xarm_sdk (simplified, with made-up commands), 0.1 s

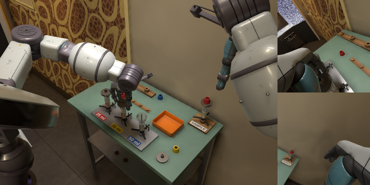R 679 -143 544, 0 0 -100, 100 0 0, 119, tips 21 -13 152, 30 130 154, 6 130 155. L 627 340 151, 1 -1 -100, -4 -100 1, 65, tips 21 -15 153, 34 -100 155, 9 -101 155. Base. Camera 120 -386 934, 50 59 -63, 75 -66 -2
right.set_servo_cartesian([679.0, -143.0, 543.9, -179.8, 0.0, 90.0])
right.set_gripper_position(850)
right.move_thumb(21.3, -13.5, 151.9)
right.move_index(30.0, 129.6, 153.6)
right.move_middle(5.7, 130.3, 154.5)
left.set_servo_cartesian([627.5, 339.7, 151.0, 179.3, -0.8, -2.2])
left.set_gripper_position(462)
left.move_thumb(21.0, -15.2, 153.4)
left.move_index(33.6, -99.9, 154.8)
left.move_middle(9.4, -100.6, 154.6)
base.move(0.0, 0.0, 0.0)

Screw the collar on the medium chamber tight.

right.set_servo_cartesian([678.3, -143.0, 544.5, -179.9, 0.0, 90.0])
right.move_thumb(21.3, -13.4, 152.0)
left.set_servo_cartesian([627.3, 339.8, 152.8, 180.2, -0.1, 6.2])
left.set_gripper_position(465)
left.move_thumb(21.1, -14.4, 153.4)
left.move_index(33.6, -100.1, 154.8)
base.move(0.0, -0.1, 0.0)
